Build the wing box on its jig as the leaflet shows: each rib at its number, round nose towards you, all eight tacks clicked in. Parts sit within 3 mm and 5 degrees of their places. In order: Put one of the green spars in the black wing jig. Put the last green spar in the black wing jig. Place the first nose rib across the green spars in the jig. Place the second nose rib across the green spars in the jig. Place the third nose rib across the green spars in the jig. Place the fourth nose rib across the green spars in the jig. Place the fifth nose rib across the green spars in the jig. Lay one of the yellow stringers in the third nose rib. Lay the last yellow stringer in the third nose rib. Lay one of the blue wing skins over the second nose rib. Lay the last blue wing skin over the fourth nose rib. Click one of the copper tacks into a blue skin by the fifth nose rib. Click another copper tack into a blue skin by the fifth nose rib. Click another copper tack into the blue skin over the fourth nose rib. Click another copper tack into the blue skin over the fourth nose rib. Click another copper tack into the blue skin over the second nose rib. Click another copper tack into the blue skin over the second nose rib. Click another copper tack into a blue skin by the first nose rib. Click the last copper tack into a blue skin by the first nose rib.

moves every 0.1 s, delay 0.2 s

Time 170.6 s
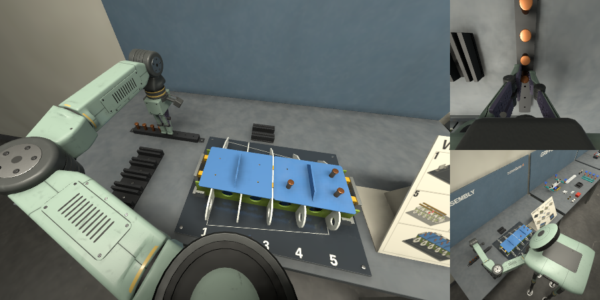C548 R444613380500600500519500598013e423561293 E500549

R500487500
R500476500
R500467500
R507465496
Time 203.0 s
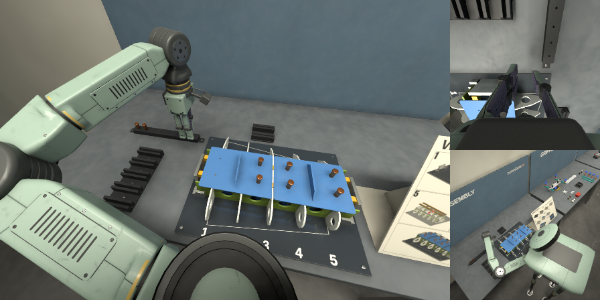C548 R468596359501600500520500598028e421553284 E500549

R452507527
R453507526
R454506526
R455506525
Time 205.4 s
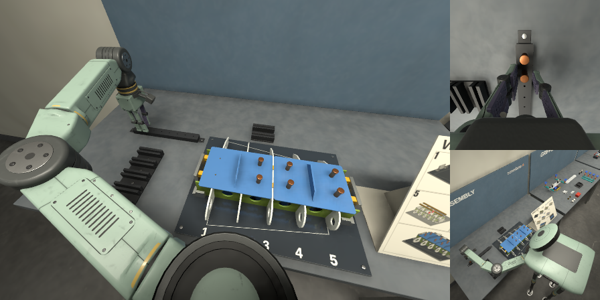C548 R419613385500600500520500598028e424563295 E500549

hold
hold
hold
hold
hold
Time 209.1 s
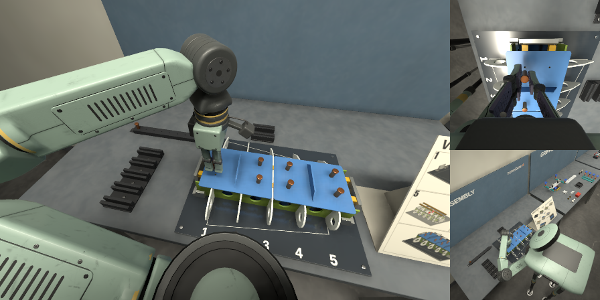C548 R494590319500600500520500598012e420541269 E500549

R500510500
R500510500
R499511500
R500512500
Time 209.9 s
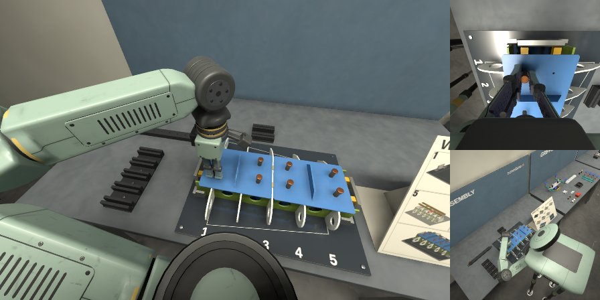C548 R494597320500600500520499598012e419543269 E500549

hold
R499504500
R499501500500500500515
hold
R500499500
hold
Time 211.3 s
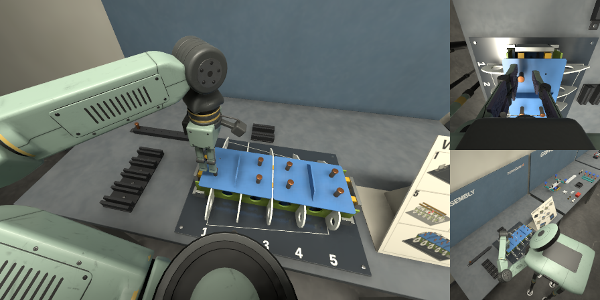C548 R489590323500600501520499598027e419543267 E500549

R458509534
R457509534
R457509535
R458508535
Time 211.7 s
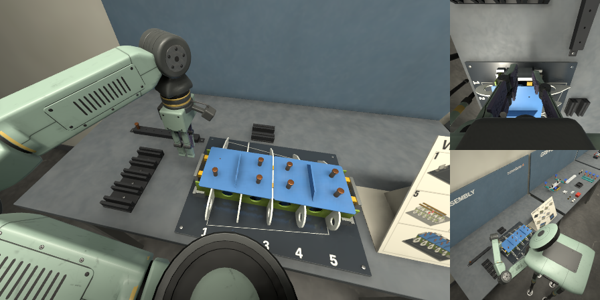C548 R472591337501600500520500598028e417548267 E500549

R458508535
R458508534
R459509534
R458509535
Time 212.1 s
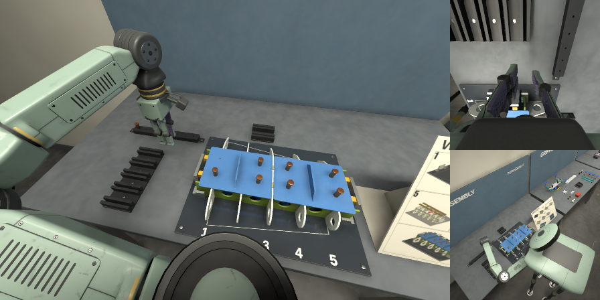C548 R454595351501600500520500598027e416553271 E500549

R458508535
R457508536
R457508536
R459508535
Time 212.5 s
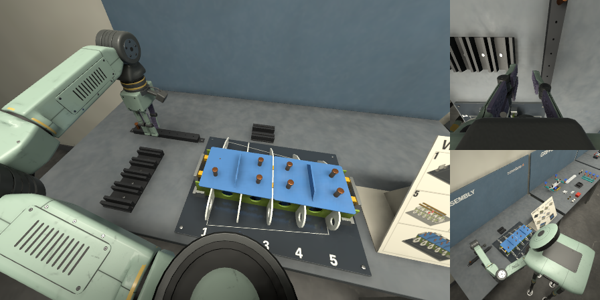C548 R437598365501600499520500598027e418556279 E500549

R462508533
R467509528
R472509523
R482509515
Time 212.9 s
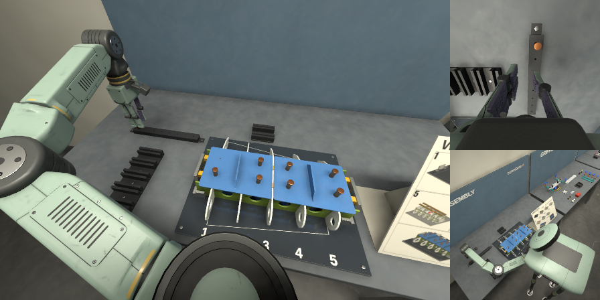C548 R420601379501600499520501598028e423558291 E500549

R490508509
R496505505
hold
hold
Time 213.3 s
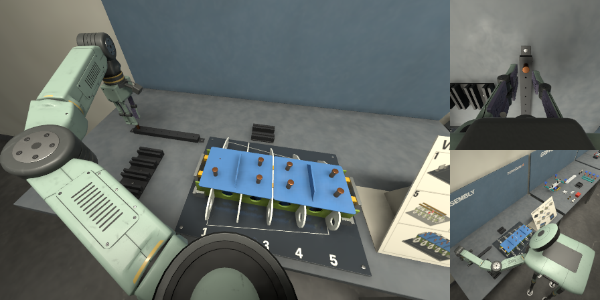C548 R411605386501600500520500598027e427560299 E500549

hold
R500506500
R500511500
R500515500
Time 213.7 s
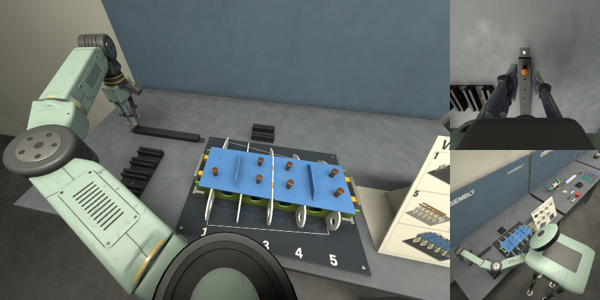C548 R411605387500600500520500598027e427560299 E500549

R500515500
R500512500
R500509500
hold
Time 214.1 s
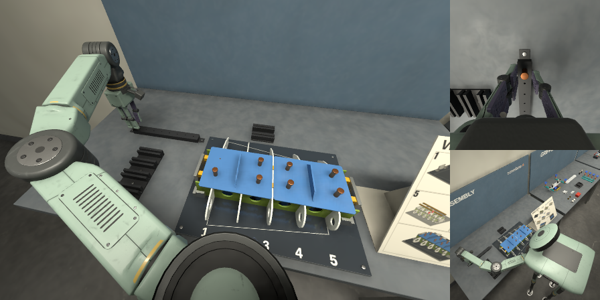C548 R411611387500600500520500598027e426563298 E500549

hold
hold
R500500500500500500472
hold
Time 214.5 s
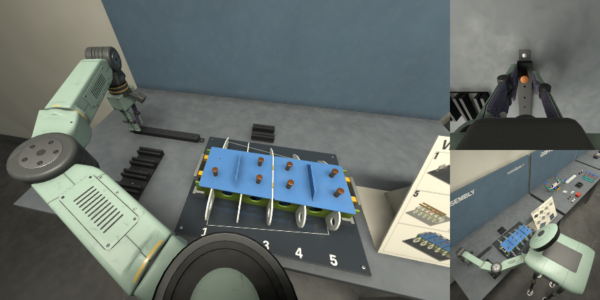C548 R411613387500600500520500598027e425564298 E500549

hold
hold
hold
hold
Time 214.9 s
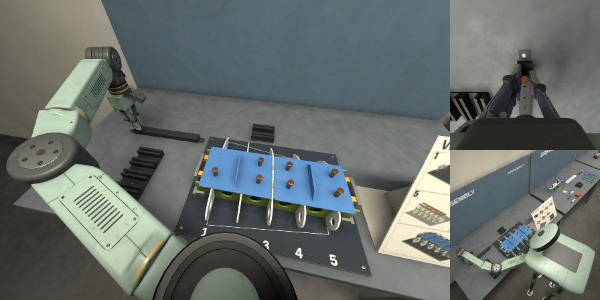C548 R411613387500600500520500598014e425564298 E500549

hold
hold
R500495500
R500486500
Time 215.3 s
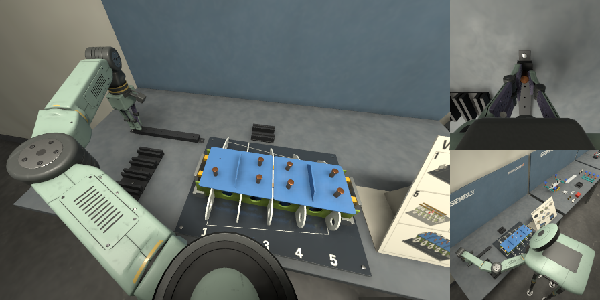C548 R411613387500600500520500598012e425564298 E500549

R507477496
R520473488
R532476480
R541483474
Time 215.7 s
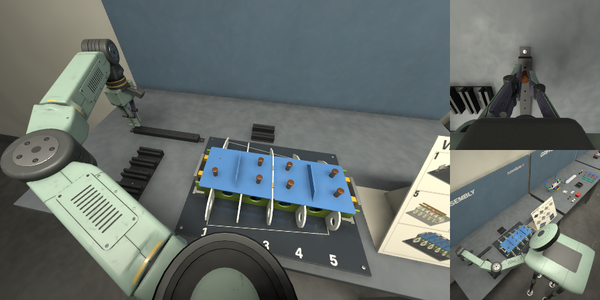C548 R413607386500600500520500598012e426562298 E500549

R546489471
R549491470
R550492469
R549492470
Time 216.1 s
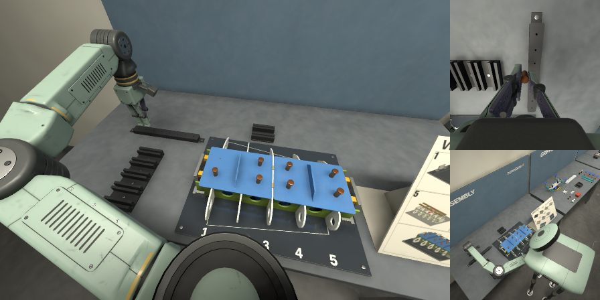C548 R430600375499600501520499598012e421557287 E500549

R549492470
R549491470
R549492470
R549492471
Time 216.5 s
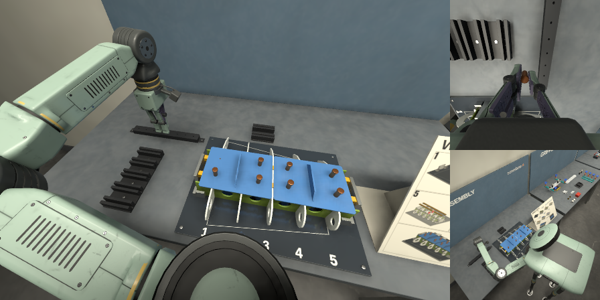C548 R451596362499600501520499598012e419554280 E500549

R549492471
R550491470
R549492470
R548492470
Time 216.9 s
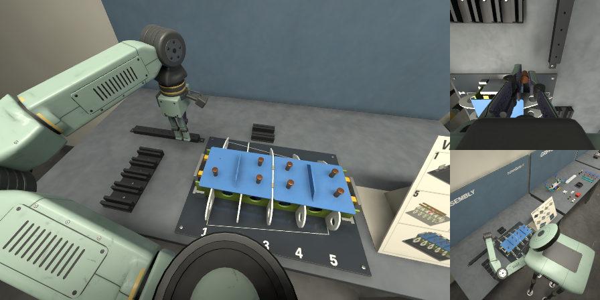C548 R471593350499600501520499598012e419550277 E500549

R545493472
R539494477
R530497483
R520499488
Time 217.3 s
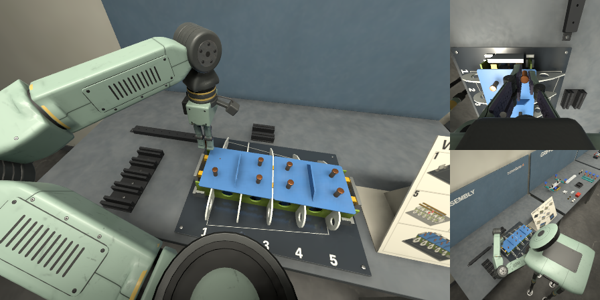C548 R489589338499600501520499598012e422544279 E500549

R511501493
hold
R501501500499500500500
R500500500
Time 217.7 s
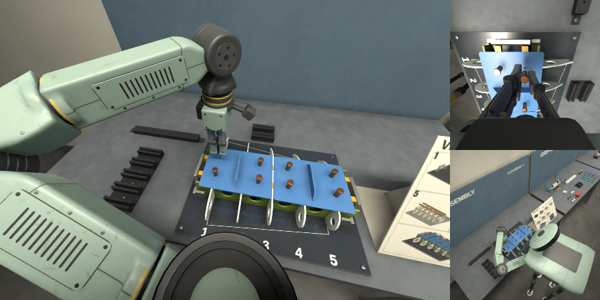C548 R497589334500600501520499598012e424542281 E500549

hold
R501503500
R501510501
R501514501
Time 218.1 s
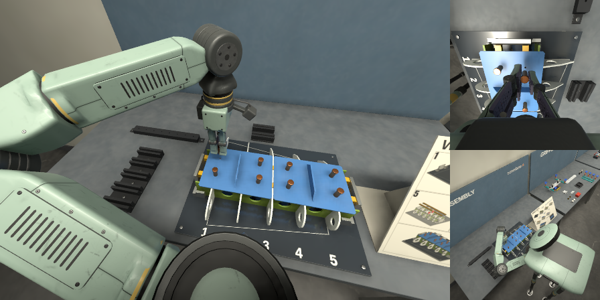C548 R497589334500600500520500598012e424541282 E500549

R500513500
R500511500e499501498
R500510500
R500510500
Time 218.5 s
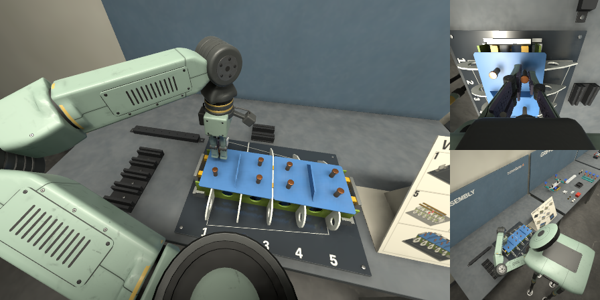C548 R497594334500600500520500598012e424543283 E500549

R500511500
R500511500
R500508500
hold
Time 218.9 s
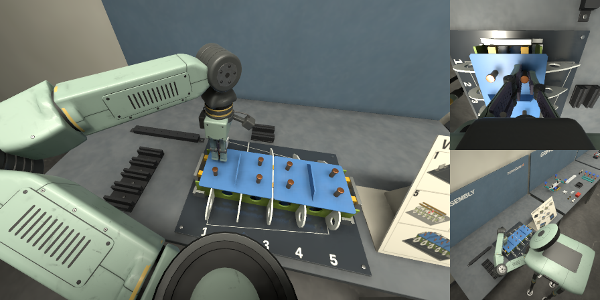C548 R497597334500600500520500598012e424543283 E500549

hold
R500503500
R500501500500500500515
R500500500
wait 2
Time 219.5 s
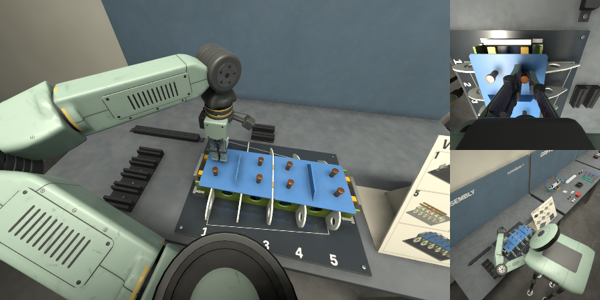C548 R497597334500600500520500598013e423543282 E500549

hold
hold
R500498500
R500491500
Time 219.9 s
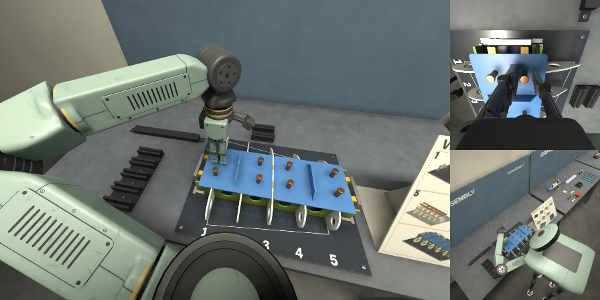C548 R497597334500600500520500598027e423543282 E500549

R498483501
R488476503
R475473507500500500532
R461477511
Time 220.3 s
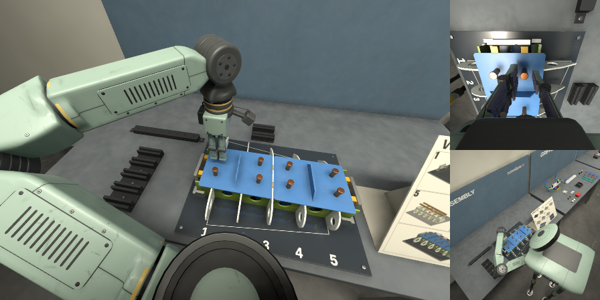C548 R496592334500600500520500598027e424542282 E500549

R453483514
R451488515
R453489514
R458491513
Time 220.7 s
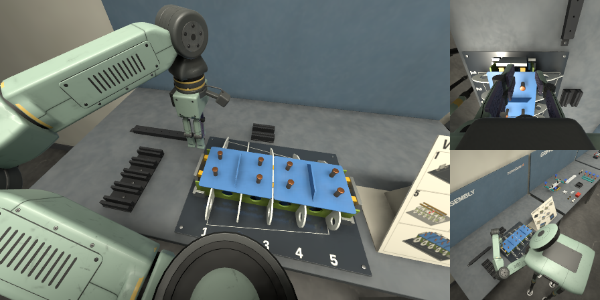C548 R480583339500600500520500598044e421544275 E500549

R465492511
R476495507
R485497504
R493499502
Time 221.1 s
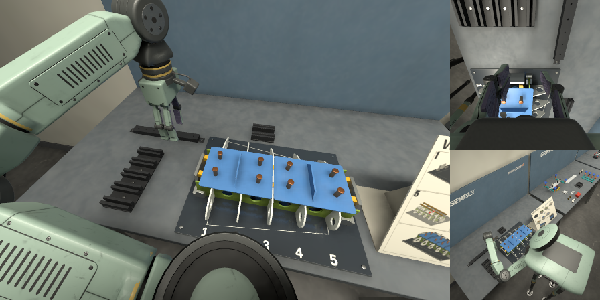C548 R464579344501600500520500598059e418546271 E500549

hold
hold
hold
hold
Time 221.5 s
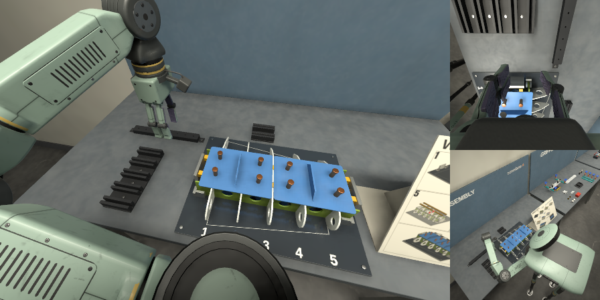C548 R461578345500600500520500598059e418547270 E500549

hold
hold
hold
hold
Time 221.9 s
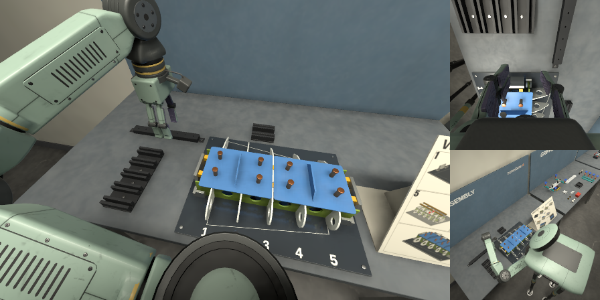C548 R461578345500600500520500598059e418547270 E500549

hold
hold
hold
hold
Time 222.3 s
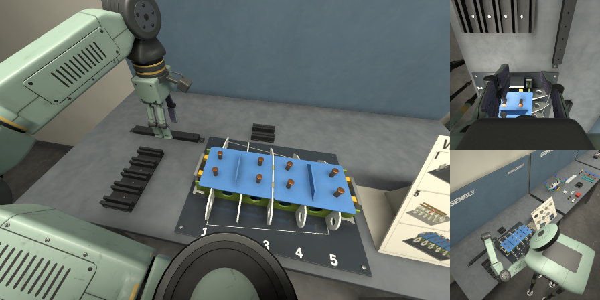C548 R461578345500600500520500598059e418547271 E500549

done
